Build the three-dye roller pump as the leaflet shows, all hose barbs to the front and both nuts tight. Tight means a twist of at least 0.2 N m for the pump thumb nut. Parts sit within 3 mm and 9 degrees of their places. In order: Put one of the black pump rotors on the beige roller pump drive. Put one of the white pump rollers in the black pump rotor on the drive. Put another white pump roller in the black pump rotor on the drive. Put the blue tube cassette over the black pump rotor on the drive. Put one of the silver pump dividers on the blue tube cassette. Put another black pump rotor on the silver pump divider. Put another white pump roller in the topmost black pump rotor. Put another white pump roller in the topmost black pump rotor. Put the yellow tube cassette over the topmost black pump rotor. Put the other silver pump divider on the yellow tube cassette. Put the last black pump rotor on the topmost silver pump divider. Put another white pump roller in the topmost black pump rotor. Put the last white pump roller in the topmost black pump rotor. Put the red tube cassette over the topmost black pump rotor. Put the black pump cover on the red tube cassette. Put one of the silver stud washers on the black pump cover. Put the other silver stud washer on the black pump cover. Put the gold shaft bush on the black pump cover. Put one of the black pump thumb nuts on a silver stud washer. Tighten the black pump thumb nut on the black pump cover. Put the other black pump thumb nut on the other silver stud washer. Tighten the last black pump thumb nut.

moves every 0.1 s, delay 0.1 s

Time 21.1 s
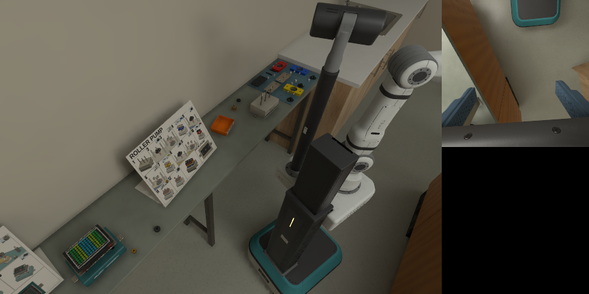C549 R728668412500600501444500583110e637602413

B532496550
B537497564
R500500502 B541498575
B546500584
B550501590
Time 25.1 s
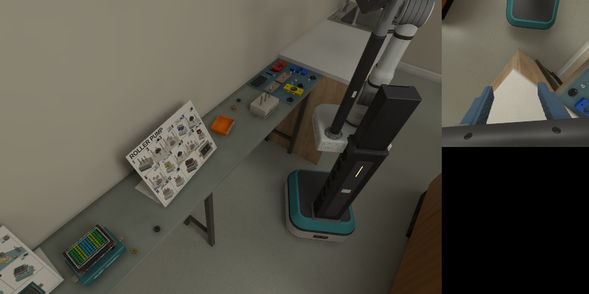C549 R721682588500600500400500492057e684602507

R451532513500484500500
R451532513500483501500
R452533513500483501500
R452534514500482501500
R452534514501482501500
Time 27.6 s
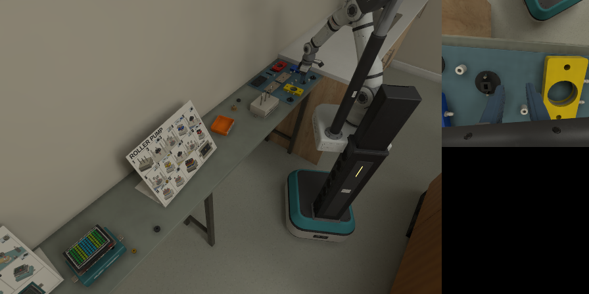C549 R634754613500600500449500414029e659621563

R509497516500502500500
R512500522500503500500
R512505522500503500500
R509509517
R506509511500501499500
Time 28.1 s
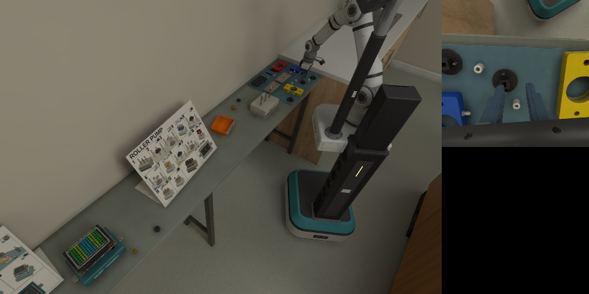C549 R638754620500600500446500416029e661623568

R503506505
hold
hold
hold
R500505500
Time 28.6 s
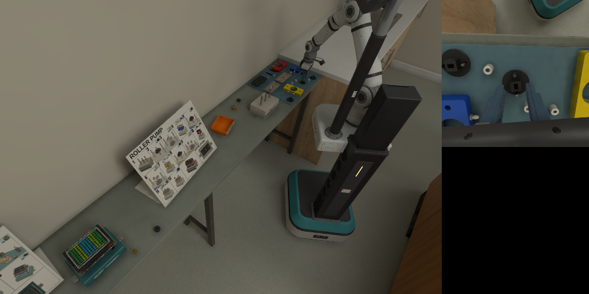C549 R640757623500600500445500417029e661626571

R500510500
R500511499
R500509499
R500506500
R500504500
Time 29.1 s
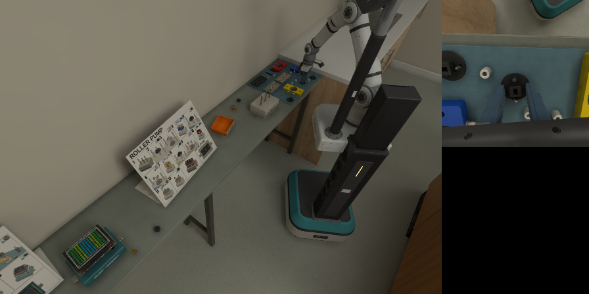C549 R640761623500600500445500417029e660628573

R500502500
hold
R500500500500500501478
hold
hold
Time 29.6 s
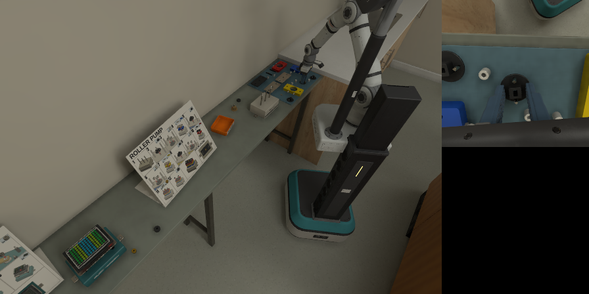C549 R640762623500600500445500416029e660628573

hold
hold
hold
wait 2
R496489496500503500500
R491479491500506500500
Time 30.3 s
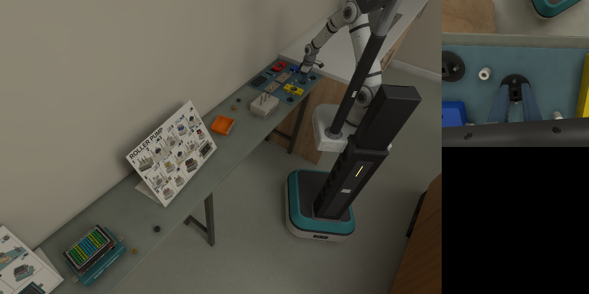C549 R640762623500600500445500417016e660628573

R480471481501511499500
R471470473500516500500
R464470468500522500500
R463472466500526500500
R462473465500529500500
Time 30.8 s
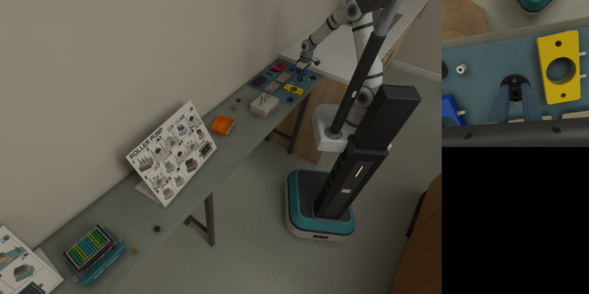C549 R629749613500600501427501431016e658620561

R461474465499530501500
R460475464499532501500
R460475464499533501500
R460476464500534501500
R460477464500534501500
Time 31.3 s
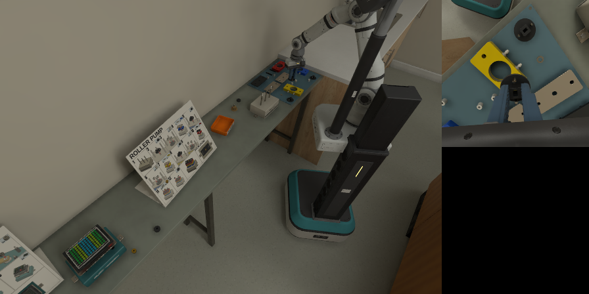C549 R609736596500600500402501478016e654614545

R459478463500533501500
R459479463499532500500
R458481463499530500500
R458482463499528501500
R459485463500525501500
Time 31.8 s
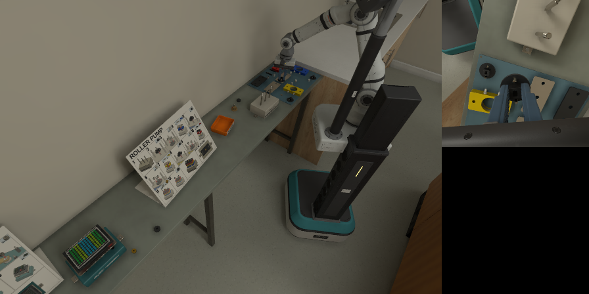C549 R588725577501600500406501535016e650612535

R462487465500521501500
R466493469500515500500
R472499475499510500500
R480505483499505501500
R488509490500502501500
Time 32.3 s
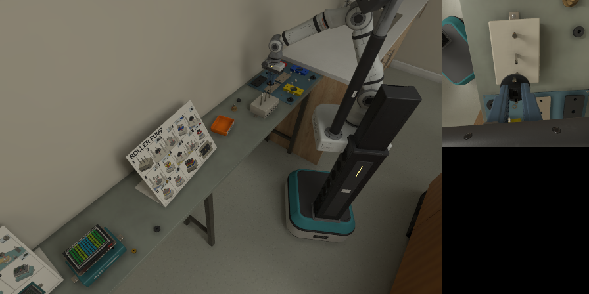C549 R570720560501600500422500563016e643614529

R495507495
hold
hold
hold
R500506500
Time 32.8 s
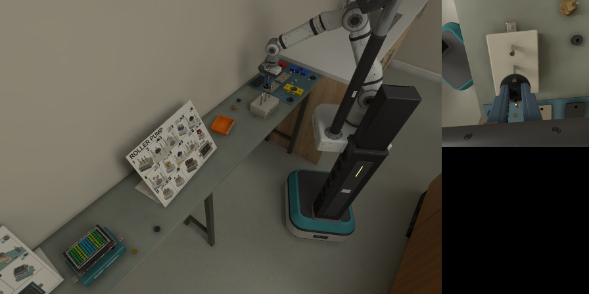C549 R567722558500600501423500564016e640615529

R499512499
R500515499
R500514500
R500511500
R500509500
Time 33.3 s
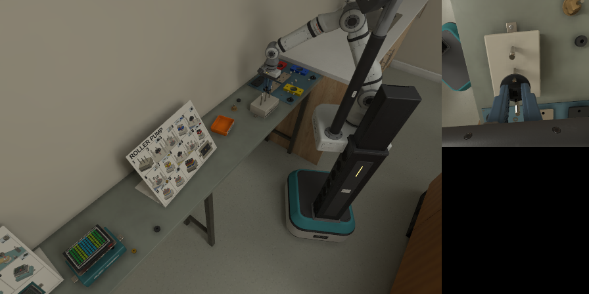C549 R567727557500600500423500564016e638617529

R500508500
R501508500
R500507500
R500506500
R500505500
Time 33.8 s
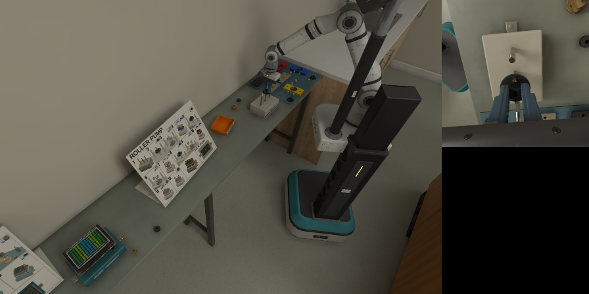C549 R567732558500600500423500564016e635618530

R500505500
hold
R500502500
hold
hold
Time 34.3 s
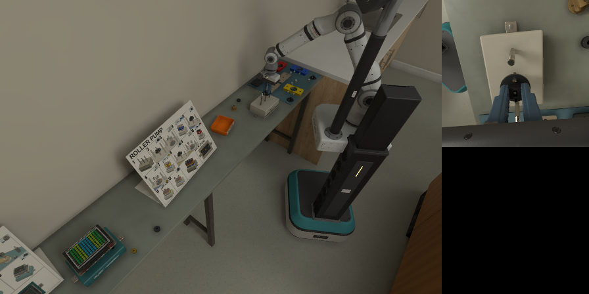C549 R567734558500600501423500564016e635619531

R500509500
R500519500
R500526500
R501525500
R501520500
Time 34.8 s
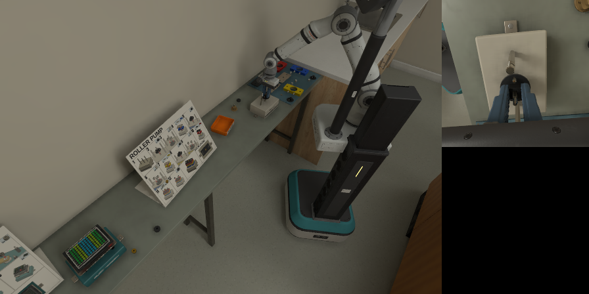C549 R566742558500600500423500564016e631621532

R500514500
R500509500
R500506500500500500514
R500503500499500500507
hold
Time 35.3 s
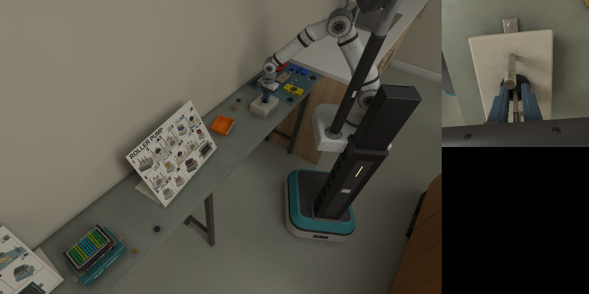C549 R567748557500600500423500564021e628624533

R500499500500500500500
hold
hold
hold
R500488500
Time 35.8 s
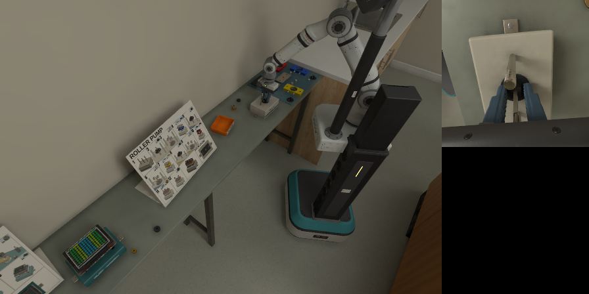C549 R566747557500600500423500564023e628624533

R500473500
R500457500
R502451502
R512457514
R523470527
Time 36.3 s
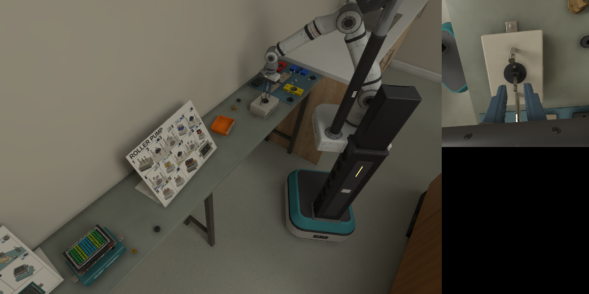C549 R567730558500600500423500564023e635618531

R533487538
R536500542
R538509543
R538513543
R538516543
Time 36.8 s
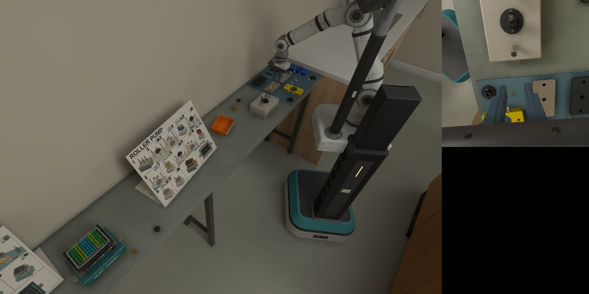C549 R584727577500600500423500564023e646614536

R537518542
R537519542
R537521541
R536523540
R535525539
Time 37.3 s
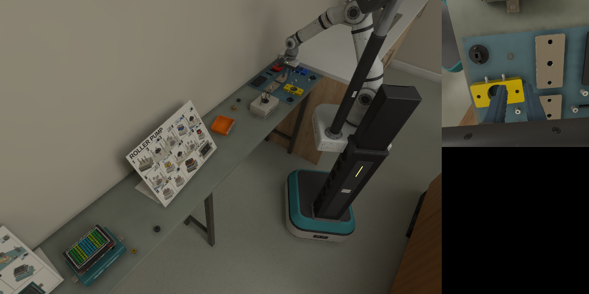C549 R603737599500600500423500564023e650616547

R533526538
R530527535
R525527528
R519526521
R512522514
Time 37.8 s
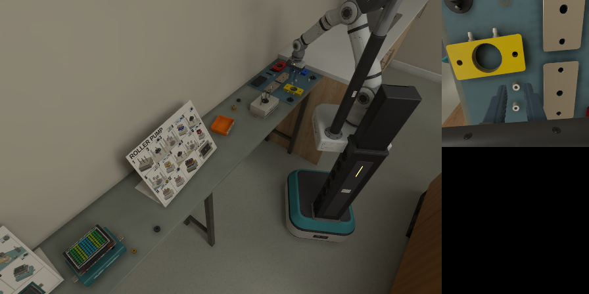C549 R618751616500600499423500564023e652623562

R507517508
R503510503
hold
hold
hold
hold
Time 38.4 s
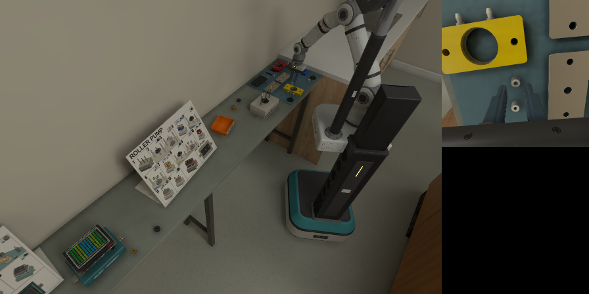C549 R621757619500600500423500564023e651627568

hold
R500506500
R500511501
R500513501
R500510501
R500506500
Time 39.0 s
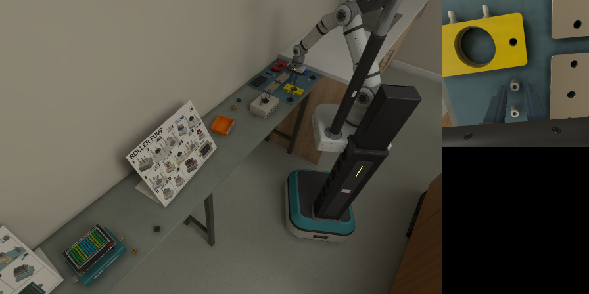C549 R621761619500600500423500564023e650629569

R500504500
hold
hold
R500500500500500500477
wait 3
R500499499
hold
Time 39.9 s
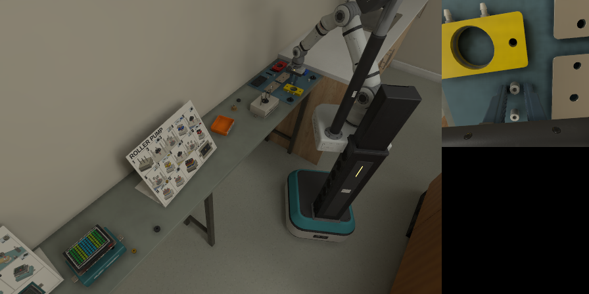C549 R621762619500600500423500564023e650630571

hold
R500500500
hold
hold
R499489498
R496478495
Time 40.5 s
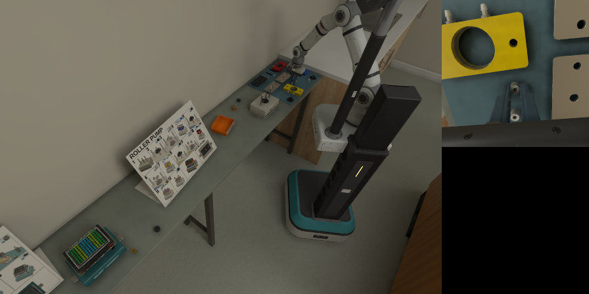C549 R621762619500600500423500564012e650630570

R488468487
R480466478
R474467471
R471470466
R469472464
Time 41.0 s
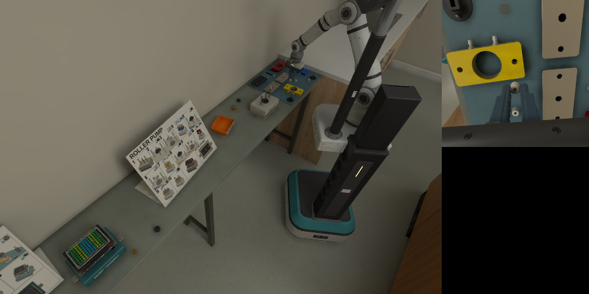C549 R614748611500600500423500564012e651622559

R468474464
R468476464
R467477463
R467479462
R466479462
